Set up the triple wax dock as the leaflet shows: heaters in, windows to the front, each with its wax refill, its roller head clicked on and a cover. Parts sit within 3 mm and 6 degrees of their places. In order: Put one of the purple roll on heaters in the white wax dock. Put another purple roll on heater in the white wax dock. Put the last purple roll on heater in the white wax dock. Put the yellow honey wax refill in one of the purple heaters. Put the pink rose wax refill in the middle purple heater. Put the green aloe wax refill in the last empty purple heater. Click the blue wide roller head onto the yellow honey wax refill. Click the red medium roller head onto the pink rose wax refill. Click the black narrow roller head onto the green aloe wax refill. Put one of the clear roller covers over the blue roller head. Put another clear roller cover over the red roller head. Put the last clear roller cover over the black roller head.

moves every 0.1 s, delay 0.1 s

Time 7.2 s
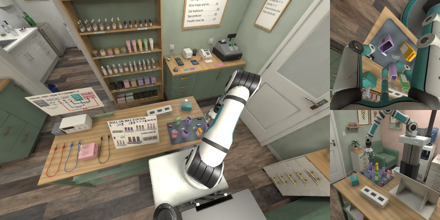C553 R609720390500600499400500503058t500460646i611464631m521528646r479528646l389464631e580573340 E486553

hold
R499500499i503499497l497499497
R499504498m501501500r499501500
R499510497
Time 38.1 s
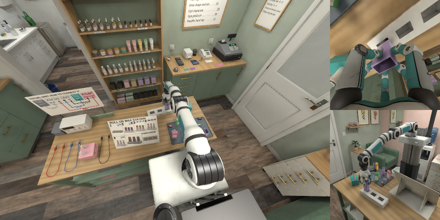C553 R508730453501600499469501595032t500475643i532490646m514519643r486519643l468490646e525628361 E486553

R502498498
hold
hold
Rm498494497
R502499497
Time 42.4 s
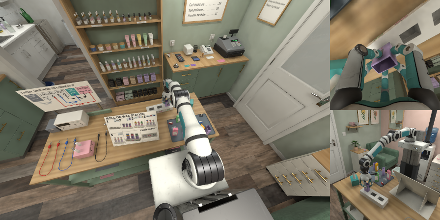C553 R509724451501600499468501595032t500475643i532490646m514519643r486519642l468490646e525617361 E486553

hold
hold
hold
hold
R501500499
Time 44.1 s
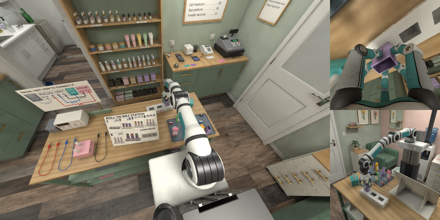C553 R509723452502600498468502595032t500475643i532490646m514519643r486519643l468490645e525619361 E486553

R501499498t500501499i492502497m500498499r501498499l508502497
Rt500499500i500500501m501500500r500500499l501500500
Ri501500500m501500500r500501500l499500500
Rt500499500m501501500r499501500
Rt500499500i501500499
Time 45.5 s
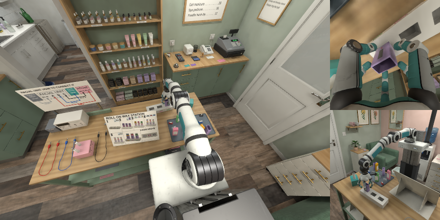C553 R509723452502600498468502595072t500456646i544486647m526535646r474536646l456486647e525619361 E486553

R500488499
R501484499
R501481499
R501481499
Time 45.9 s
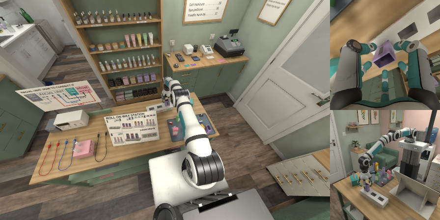C553 R509718452502600499468502595072t500456646i543486647m526536646r474536646l457486647e525615361 E486553

R501484499
R501489499
R501494498
R501497498
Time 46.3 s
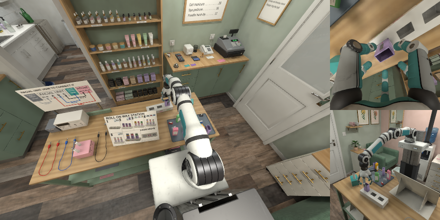C553 R509712452502600498468502595072t500456646i543486647m526536646r474536646l457486647e525610361 E486553

hold
hold
hold
R504496494501498500500
R507494488501494501500
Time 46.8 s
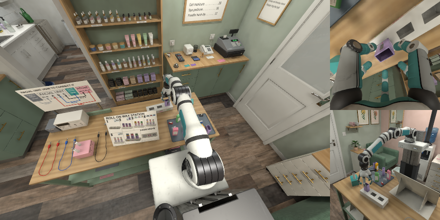C553 R509712452502600498468502595072t500456646i543486647m526536646r474536646l457486647e525609361 E486553

R511490481500490501500
R515488475500487501500
R517487473500485501500
R517489472500484501500
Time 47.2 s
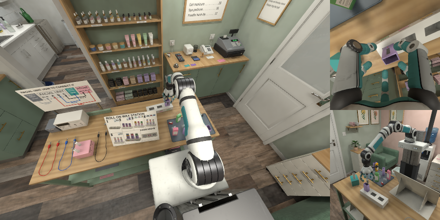C553 R514708444500600500453500588073t500456646i543486647m526536646r474536646l457486647e527595358 E486553

R515493473500484500500
R513495474500484500500
R512497476500483500500
R512499477499483500500
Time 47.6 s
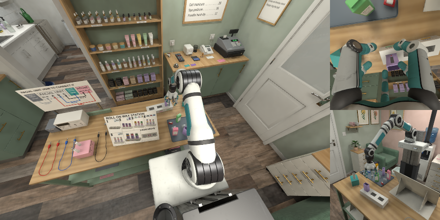C553 R520706433500600500433500574073t500456646i543486647m526536646r474536646l457486647e530581354 E486553

R512499477499483500500
R511499477500484500500
R512499477500484500500
R513500477500483500500
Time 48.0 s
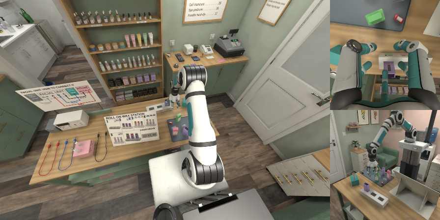C553 R524706423500600500416500555073t500456646i543486647m526536646r474536646l457486647e532573350 E486553

R513499478500483500500
R512499478499483500500
R511498478499483500500
R511499478500484500500
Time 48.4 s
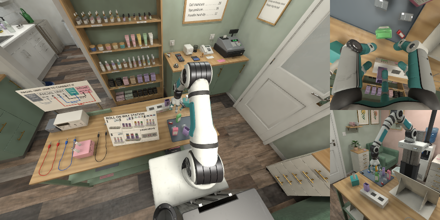C553 R529706414500600499405500531073t500456646i543486647m526536646r474536646l457486647e535567347 E486553

R512499478500484500500
R513499478500483500500
R512499477500483500500
R511498477500484500500
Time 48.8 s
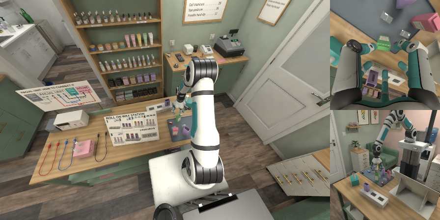C553 R534706405500600500400500506073t500456646i543486647m526536646r474536646l457486647e537563343 E486553

R511499477500484500500
R511499477500483500500
R511500477500483500500
R511499477500483500500
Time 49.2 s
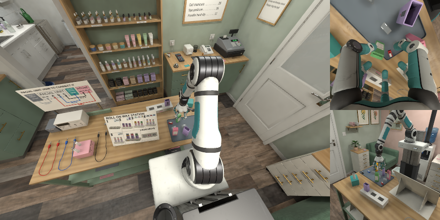C553 R539705395500600500402500481073t500456646i543486647m526536646r474536646l457486647e540558339 E486553

R512500477500484500500
R512499477500484500500
R511500477499483500500
R511500477500483499500
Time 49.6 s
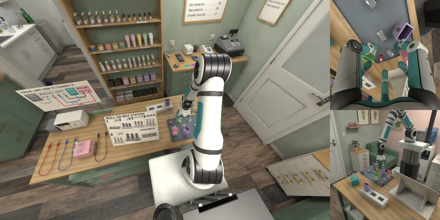C553 R544706386499600500410499457073t500456646i543486647m526536646r474536646l457486647e542554336 E486553

R512502476500483499500
R512503475500484500500
R513505476500485500500
R512506477500486500500
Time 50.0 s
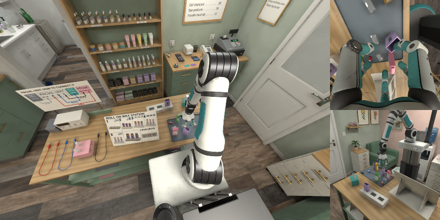C553 R549707376500600500423500436073t500456646i543486647m526536646r474536646l457486647e545552333 E486553

R510505482499489500500
R506503488499492500500
R503502493500496500500
hold
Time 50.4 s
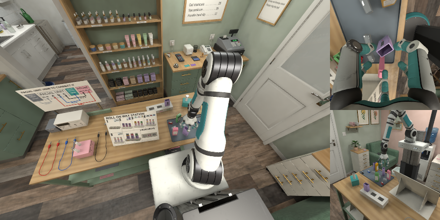C553 R552709369500600499434499425073t500456646i543486647m526536646r474536646l457486647e548552333 E486553

hold
R501499499
hold
R500503499
R500508499
R500514500
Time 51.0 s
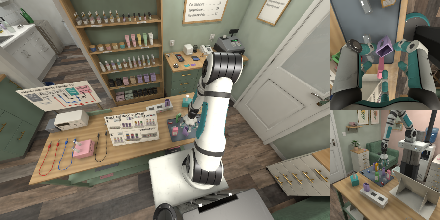C553 R552710369500600499434500425073t500456646i543486647m526536646r474536646l457486647e548552333 E486553

R500517500
R500520500
R501522500
R501521499
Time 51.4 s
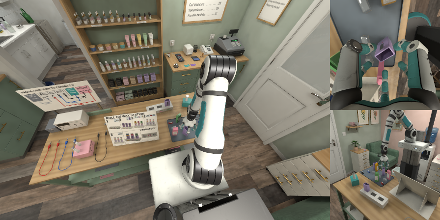C553 R552717369500600499434499425073t500456646i543486647m526536646r474536646l457486647e548558339 E486553

R501519499
R500514499
R500510499
hold
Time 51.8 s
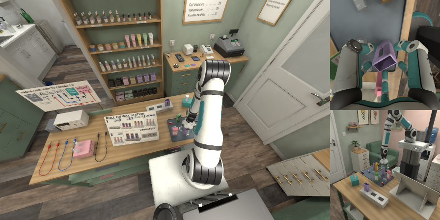C553 R552726369500600499434499425073t500456646i543486647m526536646r474536646l457486647e549564344 E486553

hold
hold
Rt500503500i496501499m498497500r502497500l504502499
Rt500507500i493502499m496495500r504495500l508503499
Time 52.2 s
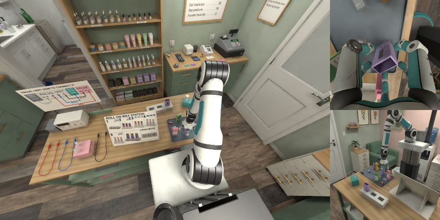C553 R552727369500600499434500425072t500456646i543486647m526536646r474536646l457486647e549565345 E486553

Rt500510500i490503500m494492500r506492500l510504500
Rt500511500i489504500m493491500r506491500l511504500
Rt500511500i489504500m493491500r507491500l511503500
Rt500511500i489504500m493490500r507490500l502500500
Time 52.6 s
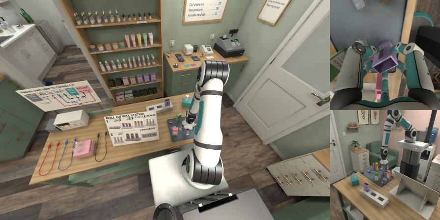C553 R552727369500600499434500425052t500467646i534489647m520528647r480528647l467490647e549565345 E486553

Rt500500499i497501498m499499499r501499499l504501498
Rt500500498i492502496m498497497r502498497l509502496
Rt500501498i489503495m497495496r503496496l514504495
Rt500503498
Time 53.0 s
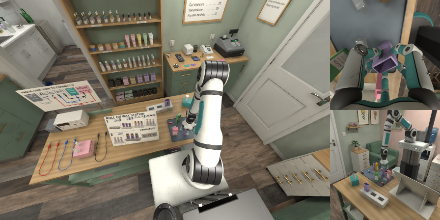C553 R552727369500600499434500425041t500471645i533490647m516523645r484523645l467490647e549565345 E486553

hold
hold
Ri489503496m498496498
hold
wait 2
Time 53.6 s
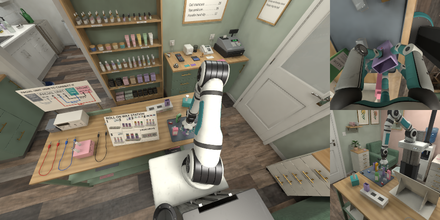C553 R552727369500600499434500425036t500474644i533490647m516521645r485522644l467490647e549565345 E486553

hold
hold
hold
hold
hold
hold
hold
hold
hold
hold
hold
hold
hold
hold
hold
hold
hold
hold
hold
hold
hold
hold
hold
hold
hold
hold
hold
hold
hold
hold
hold
hold
hold
hold
hold
hold
hold
hold
R500500500
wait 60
Rt500502500i487504495m496495498r503495498l514504495
R500499500t500505498i482505492m494491495r505492495l519505492
R500493500t500505498m493491495r506491495l519506492
R500485499i482505492
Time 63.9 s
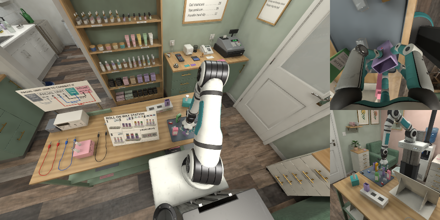C553 R552727370500600499434500425034t500476643i532490646m515521644r486521643l468490647e549566345 E486553

R501473498i482506492l520506491
R501463498m495492495
R499458500500502500500r505493496
R497458504500505500500
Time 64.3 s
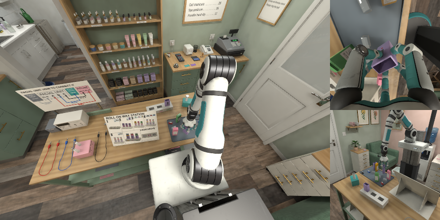C553 R552714369500600500433500425033t500476643i532490646m514520644r486520643l468490647e548557338 E486553

R495460508500508500500m496492496r504493496
R493462510500511500500
R491466513499514500500
R489471515499517500500
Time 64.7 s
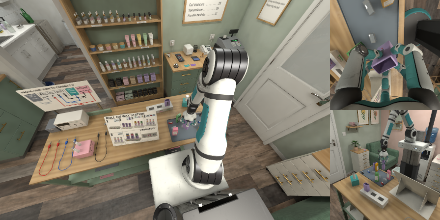C553 R549698373500600500424500435033t500476643i532490646m514520643r486520643l468490647e545546326 E486553

R487478517500518500500
R485483518500518500500
R484490518500517501500
R484495520500517501500i481505492r504493497
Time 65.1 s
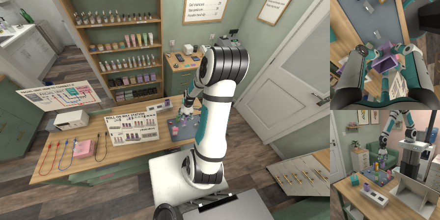C553 R543689381500600499409500458033t500476643i532490646m514520643r486520643l468490647e542543322 E486553

R484498520500518500500
R484499520501518500500
R483499519501517500500
R483498520500517500500m497492496
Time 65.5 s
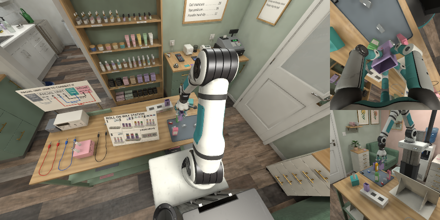C553 R536689390500600500401500484033t500476643i532490646m514520643r486520643l468490647e539546326 E486553

R483499520500518501500
R483500521501518501500r503492496
R483500521500517500500t500504498
R482500521500517500500
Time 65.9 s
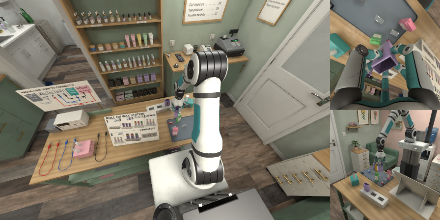C553 R528689399500600500401500510033t500476643i532490646m514520643r486520643l468490647e536550330 E486553

R483500520501518500500m497492497
R483501520501518500500
R483502521500517501500l520505491
R482504522500517501500i481506492
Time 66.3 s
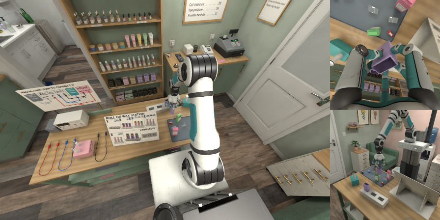C553 R520689408500600500407500536033t500476643i532490646m514520644r486520643l468490647e532555336 E486553

R480507523501518500500
R479508523501518500500r503493497
R479509523500517500500
R479510523500517500500
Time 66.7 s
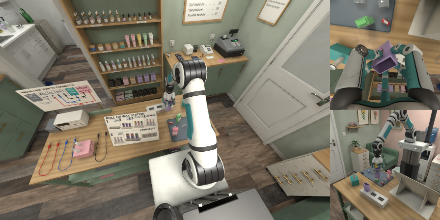C553 R511693419500600500420500560033t500476643i532490646m514520644r486520643l468490646e527563342 E486553

R479511523501517501500
R480510523501518501500
R480510523500518500500
R478511523500517500500
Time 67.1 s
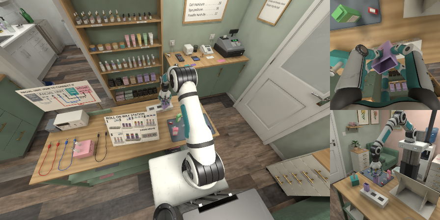C553 R501698429500600499439500579033t500476643i532490646m514520644r486520643l468490646e523574349 E486553

R479513523501516500500
R481516522501515500500
R483519521500513501500
R486521519500511501500
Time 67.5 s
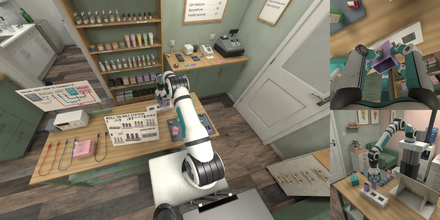C553 R492705439500600499459501591033t500476643i532490646m514520644r486520643l468490646e518589354 E486553

R491518514500508500500
R494514508500504500500
R498507503501502500500
hold
